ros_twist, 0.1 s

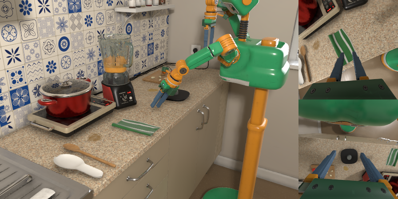R 227 23 341, 0 0 -100, 0 100 0, 80. L 298 484 122, 52 6 -85, -33 -91 -26, 26. Camera -300 1556 640, 47 -80 -37, -86 -51 1

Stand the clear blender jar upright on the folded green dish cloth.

right_twist: {linear: {x: 0.000, y: 0.000, z: 0.000}, angular: {x: 0.00, y: 0.00, z: 0.00}}
right_gripper: {position: 0.080}
left_twist: {linear: {x: 0.085, y: -0.064, z: 0.124}, angular: {x: -0.22, y: -0.14, z: 0.00}}
left_gripper: {position: 0.031}
